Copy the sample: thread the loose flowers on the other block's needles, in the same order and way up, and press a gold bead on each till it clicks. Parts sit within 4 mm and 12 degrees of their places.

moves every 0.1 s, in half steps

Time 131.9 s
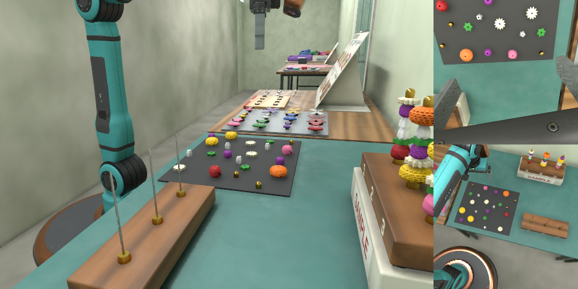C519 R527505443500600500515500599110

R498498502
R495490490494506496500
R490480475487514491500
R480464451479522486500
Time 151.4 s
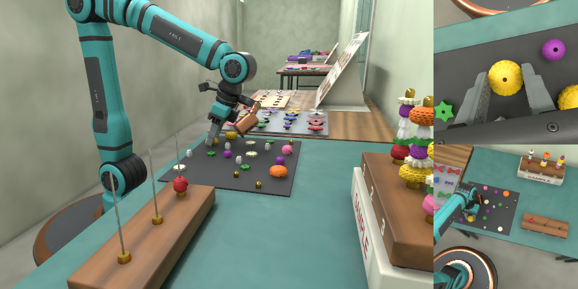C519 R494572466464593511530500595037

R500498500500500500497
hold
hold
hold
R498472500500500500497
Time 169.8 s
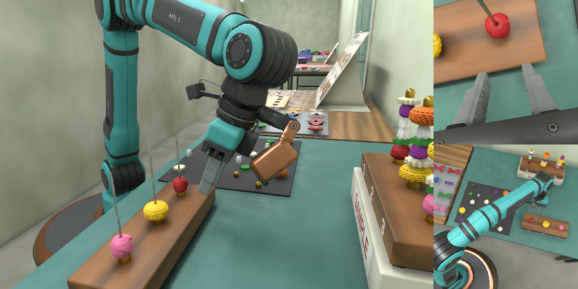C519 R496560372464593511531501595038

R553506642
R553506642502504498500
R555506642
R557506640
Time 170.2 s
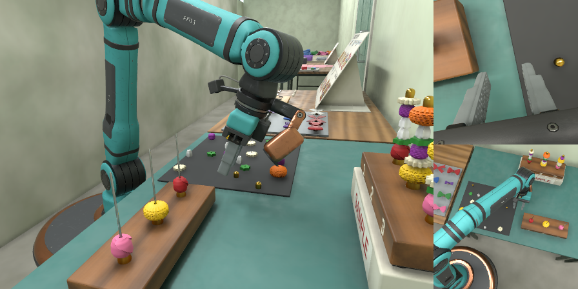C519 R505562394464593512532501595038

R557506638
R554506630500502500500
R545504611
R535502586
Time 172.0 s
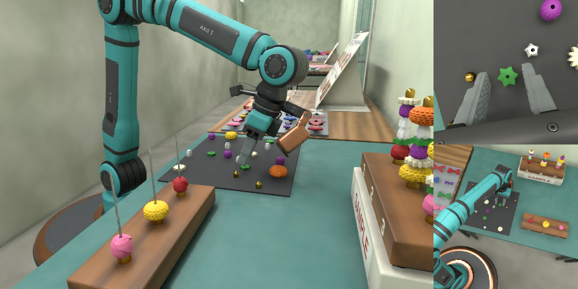C519 R515569419465593513534500594038

R498522502500500500497
R500516502500500500509
R498508502500500500497
hold
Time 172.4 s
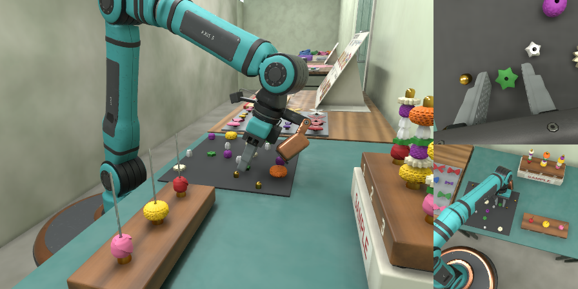C519 R515572419464593513534500594033

hold
R498498502500500498497
hold
R498498502500500500497
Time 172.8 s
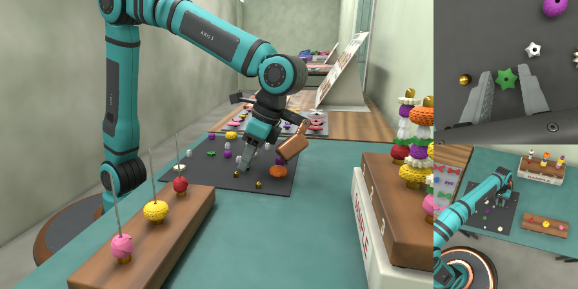C519 R515573419465593513534500594029

hold
hold
hold
R498470502500500500497
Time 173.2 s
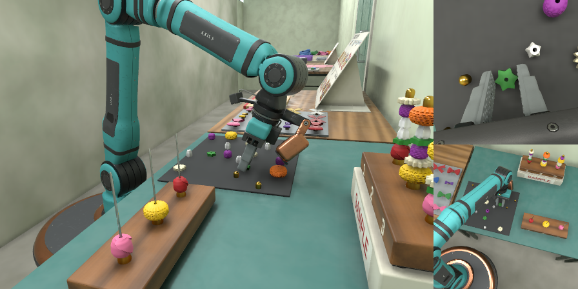C519 R515573419465593513534500594027

R498440498
R489404485500498498500
R475386466
R457384441
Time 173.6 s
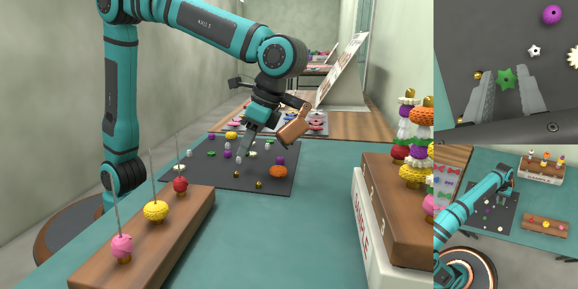C519 R513561417465593513534500594026

R444392422500498500500
R437402409
R432408403500496502500
R430412399
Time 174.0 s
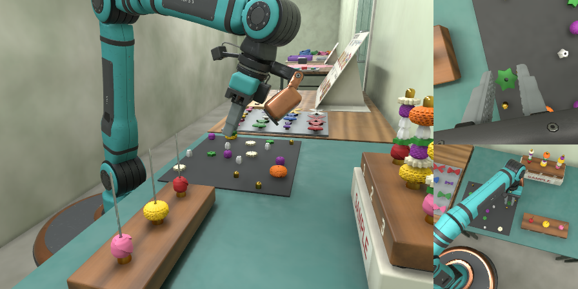C519 R504545403465593513533499594026

R428420395
R424434391498498502500
R426450393
R435470407
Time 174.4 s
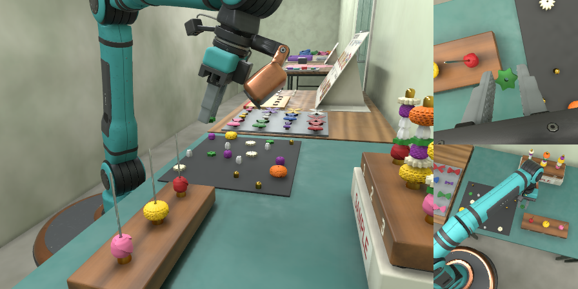C519 R495534388465593512532500595026

R448486428
R466494454500498500500
R480498477
R489496491
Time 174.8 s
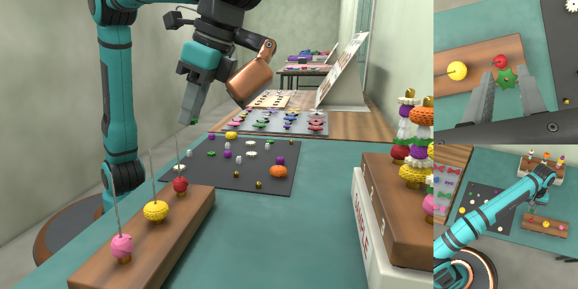C519 R487532376465593512531499595026

hold
hold
hold
R488500499
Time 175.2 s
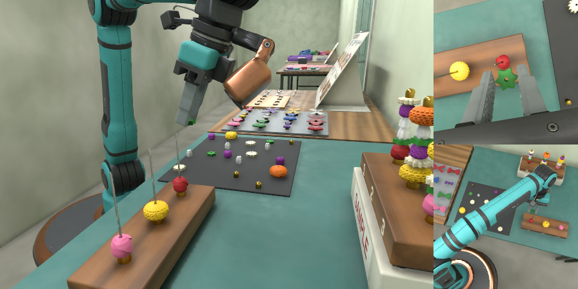C519 R486532376465593512531500595026

R478502496
R469504494
R469506494
R478508496
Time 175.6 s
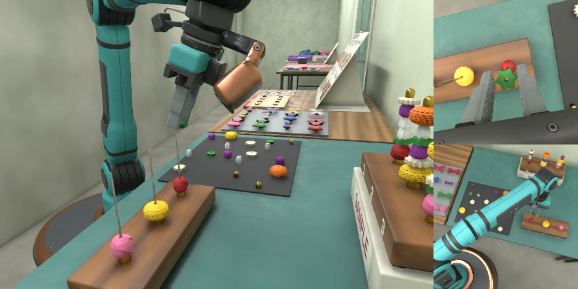C519 R482533375465593512531500595026

R486508499
R492510501
R496512502
R498522502
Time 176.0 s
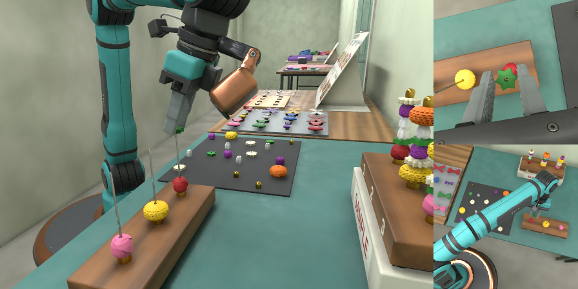C519 R481535374465593512531500595026

R498534502
R498554502
R498570502
R498578502
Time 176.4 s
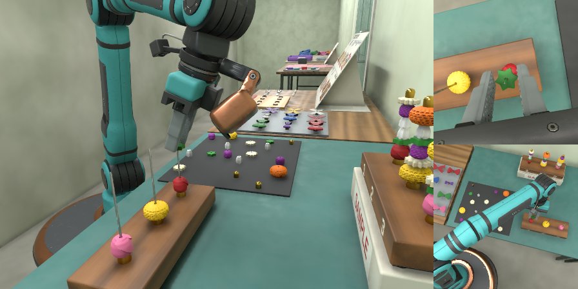C519 R481544374465593512531500595026

R498576502
R498562502
R498546502
R498528502
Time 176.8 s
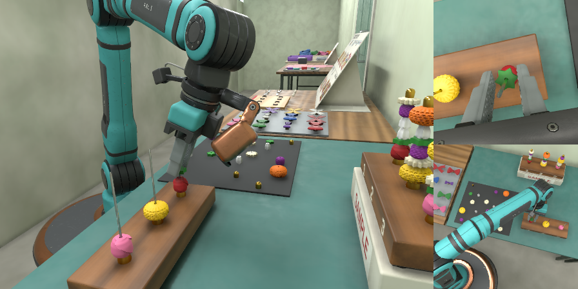C519 R481555374465593512531500595026

R500514502498500500512
hold
R500500502
R498498502500500500500
hold
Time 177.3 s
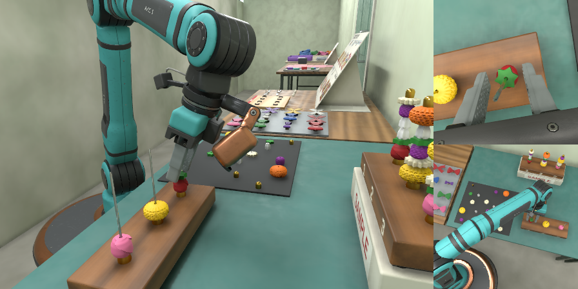C519 R481556374464593511531500595038

hold
R520490495
R542486495
R561484515
R562488549
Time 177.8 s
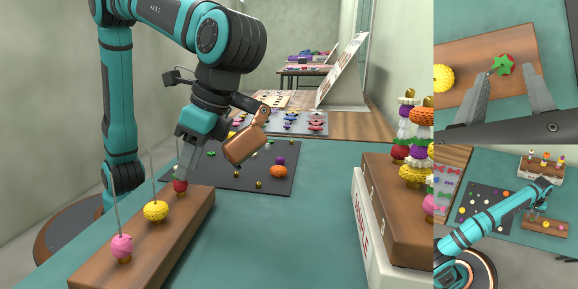C519 R486555374464593512531500595038

R539496587
R513506615500500500505
R488516629
R474520632
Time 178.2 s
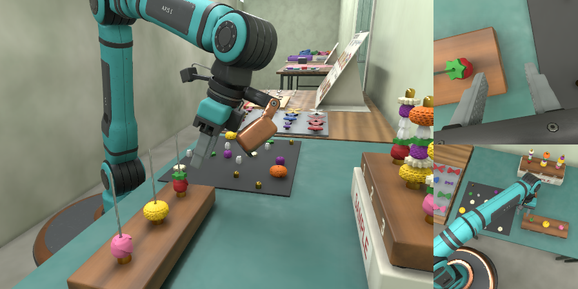C519 R491555389464593511531500595043

R464524629
R453524624
R443526617
R436524605
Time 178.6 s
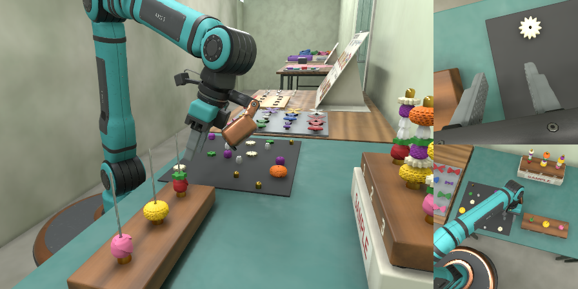C519 R484560409464593511531500595043

R442520585
R453516564
R469510538
R482504521
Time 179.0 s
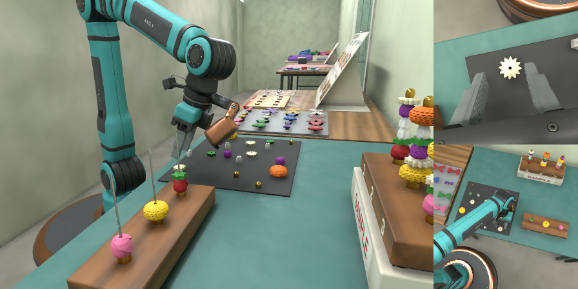C519 R476563420464593511531500595043

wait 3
R498498502
hold
hold
R498512502
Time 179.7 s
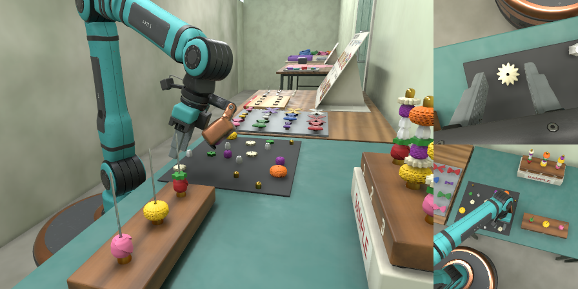C519 R475563421464593512531500595043

R496526502
R496536502
R496538502
R498532500
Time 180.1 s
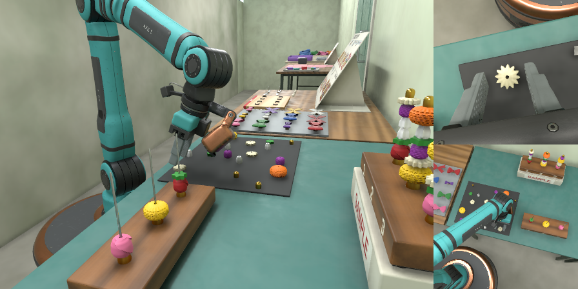C519 R475568421464593512531500595043

R498526500500500500497
R498518502500500500496
R498512502
R500506502498498498497
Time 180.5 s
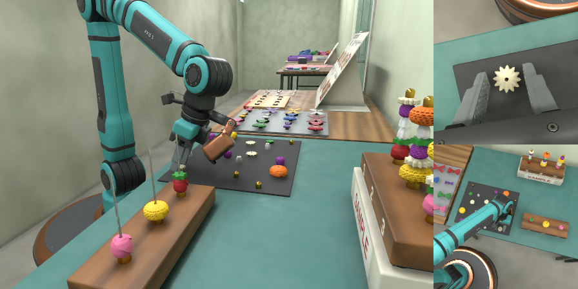C519 R474572421464592512531500595039

hold
hold
R498496502500500500497
hold
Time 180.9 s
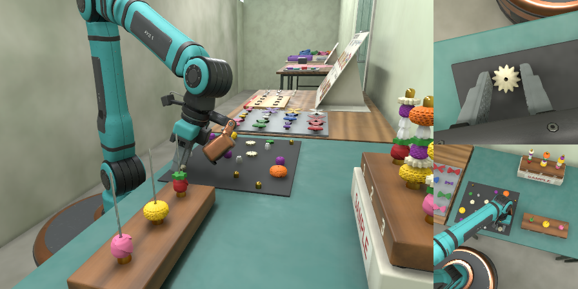C519 R475573421464593511530500595033

R498496502500500500497
hold
R498498502500500500500
hold
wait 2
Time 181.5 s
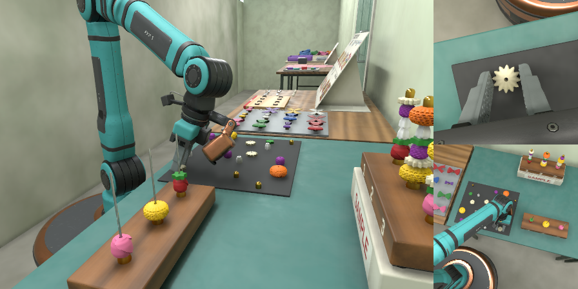C519 R474573421464593511530500595031

R498472502500500500497
R498446498
R497414484
R495398464
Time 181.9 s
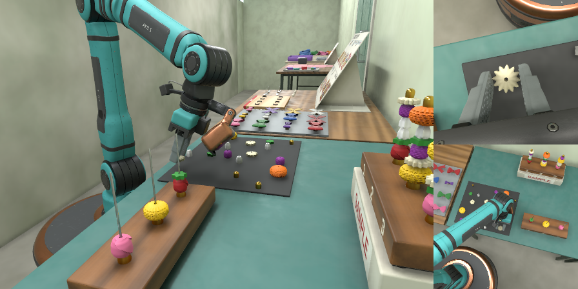C519 R474564420464593511530500595030

R493398434
R489408409
R486420391
R483426383
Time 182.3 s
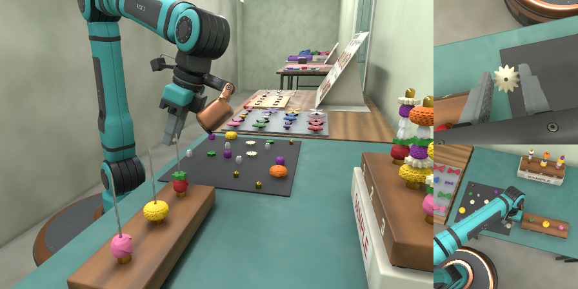C519 R473550406465593511530500595030

R483430381
R485430381
R489432378
R493434378
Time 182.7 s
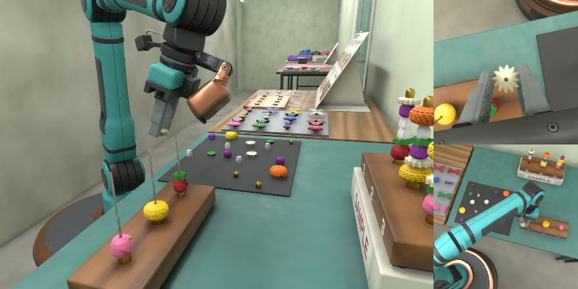C519 R471539387465593512530500595030

R503442375
R515452375
R529466375
R539480383
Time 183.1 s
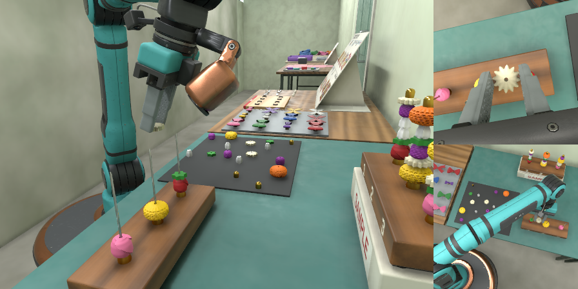C519 R474532367465593512530500595030

R541490405
R535496429
R523498458
R512498479
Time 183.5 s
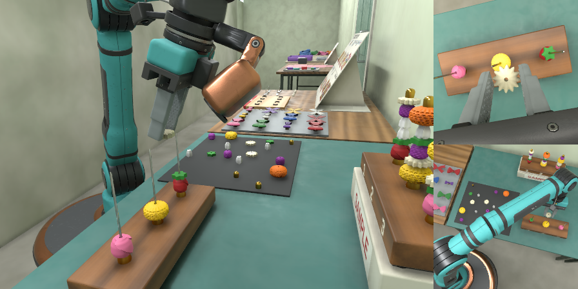C519 R480531355464593512530500595030

hold
hold
hold
R498498500
hold
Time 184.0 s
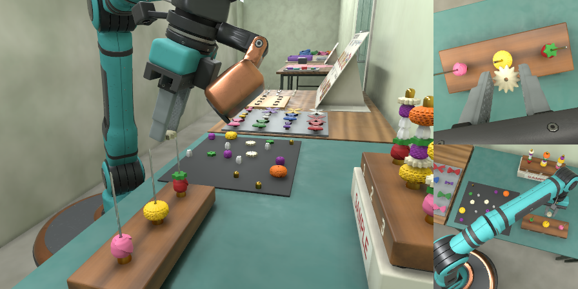C519 R480531354464593511530500595030

hold
R486498499
R474500498
R465504495
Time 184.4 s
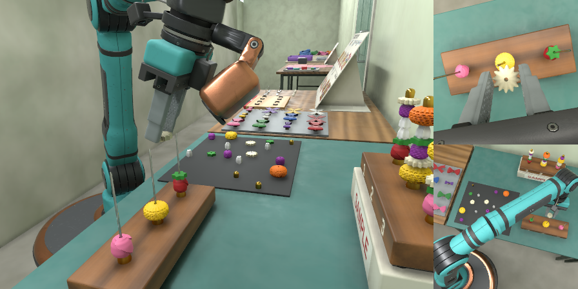C519 R478531354464593511530500595030

R465506495
R476508496
R484508499
R492510501
